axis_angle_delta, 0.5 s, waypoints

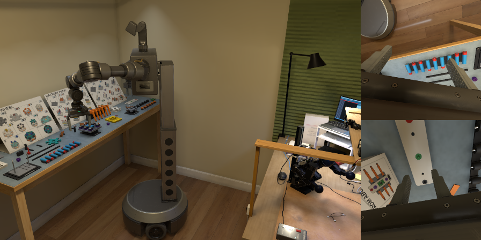R 217 -734 81, 0 1 -100, -85 52 0, 42. L 449 370 203, 0 0 -100, 85 53 0, 110. Base. Camera -3 2101 900, -9 -93 -36, -100 10 0

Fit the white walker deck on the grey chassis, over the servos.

right position: 0.1 0.1 -1.5; rotation: -0.98 -0.11 0.14 0.3
left position: 0.1 0.1 0.0
base: 0.0 0.0 0.0
